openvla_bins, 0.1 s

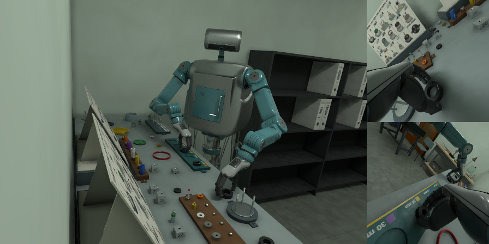R 2 142 1321, -10 96 26, 62 26 -74, 29, tips 16 23 124, 23 67 125, 6 66 125. L 169 268 960, -10 96 27, 78 -9 62, 62, tips 15 -8 125, 24 -87 126, 7 -83 126. Base. Camera 514, 10 -96 -26

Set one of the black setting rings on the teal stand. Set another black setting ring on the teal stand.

128 129 128 128 128 128 36 128 128 128 128 128 128 128 128 128 128 128 128 128 128 128 146 128 127 128 128 129 128 128 129 128 128 128 128
